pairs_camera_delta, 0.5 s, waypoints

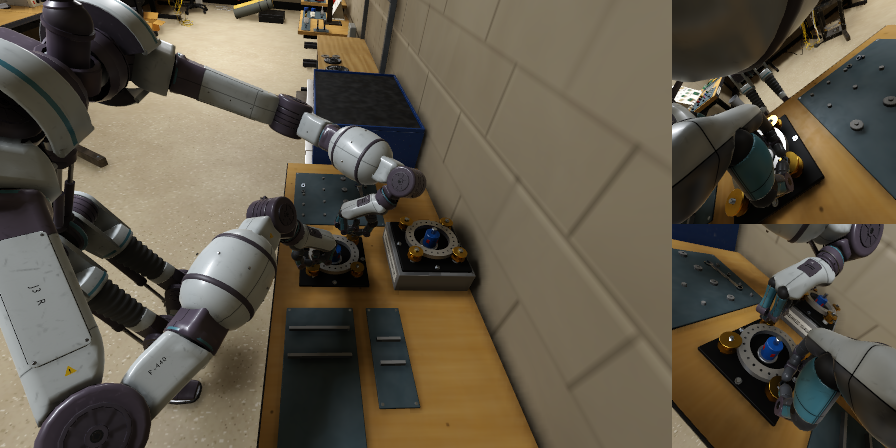R -59 115 915, -10 73 67, 94 -14 30, 0, tips 24 43 134, 28 70 135, 9 56 78. L 52 35 1018, -8 75 65, 100 8 3, 0, tips 24 -42 133, 27 -70 135, 9 -55 79. Base. Camera 1554, 8 -74 -66

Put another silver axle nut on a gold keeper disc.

R: position x=-2 y=+2 z=+1 rotation rx=-3.7 ry=+26.0 rz=+22.3 thumb thumb_x=+2 thumb_y=+9 thumb_z=-4 index index_x=+1 index_y=-7 index_z=-4 middle middle_x=+0 middle_y=+0 middle_z=+0 | L: position x=-3 y=-1 z=+2 rotation rx=-2.3 ry=+25.1 rz=+22.9 thumb thumb_x=+1 thumb_y=-10 thumb_z=-4 index index_x=+1 index_y=+7 index_z=-3 middle middle_x=+0 middle_y=+0 middle_z=+0 | base forward=+0 left=+0 turn_left=+0.0
